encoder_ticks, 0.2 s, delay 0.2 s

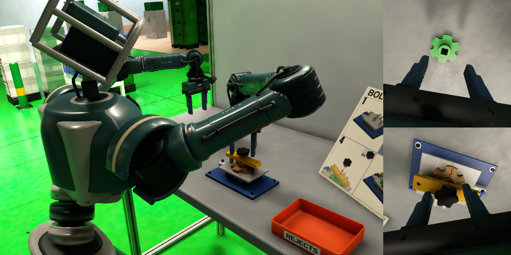R joints -58 142 66 112 -68 78 -144, 405 -143 105, 0 0 -100, -50 87 0, 52. L joints 107 36 -104 71 -76 91 -59, 562 245 112, 0 0 -100, -100 5 0, 62. Torso joints 304. Base. Camera -275 -760 555, 58 73 -37, 76 -64 -6
1389,3661,2794,3327,1274,2936,414,52,3263,2458,869,2860,1184,3083,1373,62,304,0,0,2048

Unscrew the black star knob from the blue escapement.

1413,3672,2759,3324,1289,2911,737,52,3261,2458,868,2861,1183,3080,1373,62,306,0,0,2048
